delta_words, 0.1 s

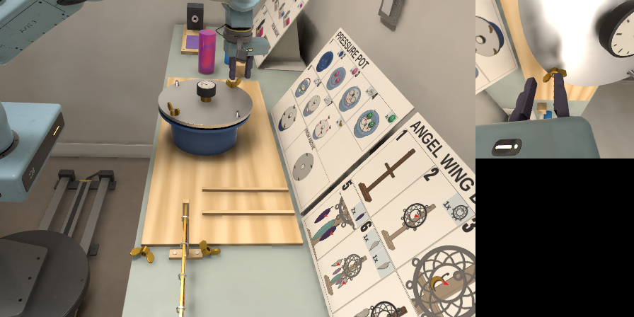R 25 388 859, 0 100 0, -95 0 -32, 30. Base. Camera 549, 5 60 79, 100 -8 0

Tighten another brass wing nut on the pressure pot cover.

R right 0 ccw 25 B500500500
